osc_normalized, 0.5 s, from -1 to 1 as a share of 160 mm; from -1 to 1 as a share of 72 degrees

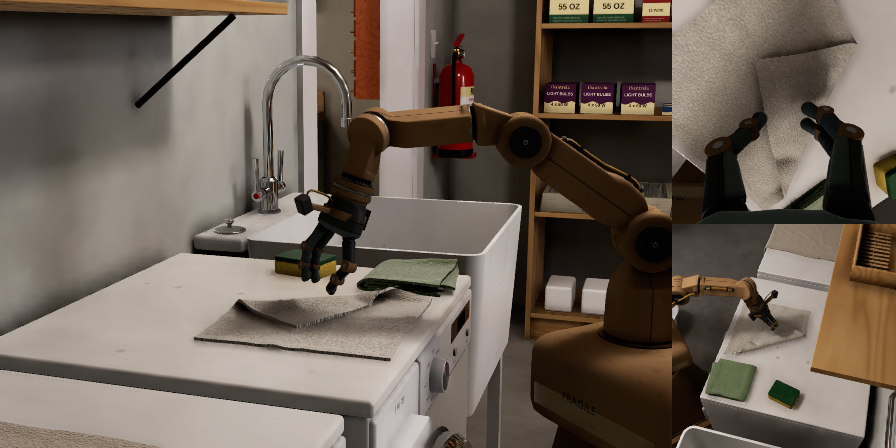R 476 -215 63, 33 -8 -94, 21 -97 15, 34, tips 0 -25 122, 10 24 123, -10 24 123. Camera 1028 967 415, -43 -88 -20, -90 44 -1

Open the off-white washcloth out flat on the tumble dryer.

[0.069, 0.085, -0.248, 0.041, -0.002, 0.024, 0.36, 0.000, 0.000, 0.000, 0.000, 0.000, 0.000, 0.000, 0.000, 0.000]
